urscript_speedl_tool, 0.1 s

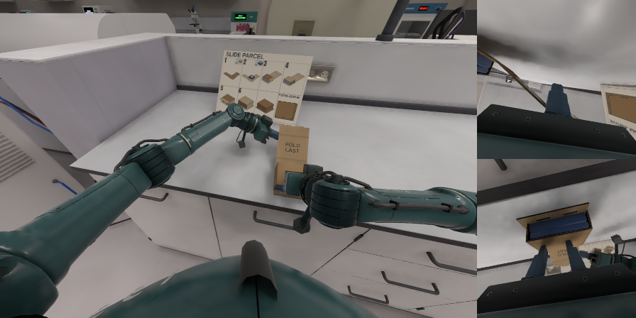R 175 344 299, 13 61 78, -99 0 17, 36. L 166 351 500, 88 47 4, -5 0 100, 0. Base. Camera 1303, 0 68 74, 100 0 0

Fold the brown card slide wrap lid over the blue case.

speedl(in_tool([-0.005, 0.001, 0.022, 0.00, 0.00, 0.00]), a=5) # right
rq_move(172) # right
speedl(in_tool([0.000, 0.000, 0.000, 0.00, 0.00, 0.00]), a=5) # left
rq_move(254) # left
set_base([0.000, 0.000, 0.00])
